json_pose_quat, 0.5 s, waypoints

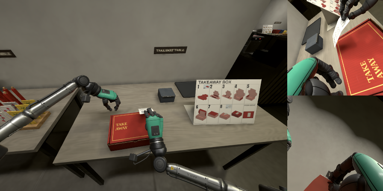R 463 -57 970, 96 7 -28, 28 0 96, 0, tips 15 41 123, 24 51 125, 7 51 125, -10 42 56, -22 41 51. L 543 132 934, 0 0 -100, -27 96 0, 12, tips 15 -33 125, 24 -60 125, 6 -60 125, -10 -40 66, -21 -39 59. Base. Head -5 35. Camera 118 -7 1367, 77 -7 -63, -9 -100 1
{"right": {"position": [0.463, -0.057, 0.970], "rotation": [0.403, 0.552, 0.581, 0.443], "gripper": 0.000, "thumb": [0.015, 0.041, 0.123], "index": [0.024, 0.051, 0.125], "middle": [0.007, 0.051, 0.125], "ring": [-0.010, 0.042, 0.056], "little": [-0.022, 0.041, 0.051]}, "left": {"position": [0.543, 0.132, 0.934], "rotation": [0.002, -0.135, 0.991, 0.001], "gripper": 0.012, "thumb": [0.015, -0.033, 0.125], "index": [0.024, -0.060, 0.125], "middle": [0.006, -0.060, 0.125], "ring": [-0.010, -0.040, 0.066], "little": [-0.021, -0.039, 0.059]}, "base": [0.000, 0.000, 0.000], "head": [-0.086, 0.612]}

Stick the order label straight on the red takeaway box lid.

{"right": {"position": [0.447, -0.030, 0.959], "rotation": [0.401, 0.551, 0.581, 0.445], "thumb": [0.016, 0.054, 0.119], "index": [0.022, 0.042, 0.122], "middle": [0.005, 0.044, 0.121], "ring": [-0.010, 0.041, 0.057], "little": [-0.021, 0.041, 0.051]}, "left": {"gripper": 0.011}}
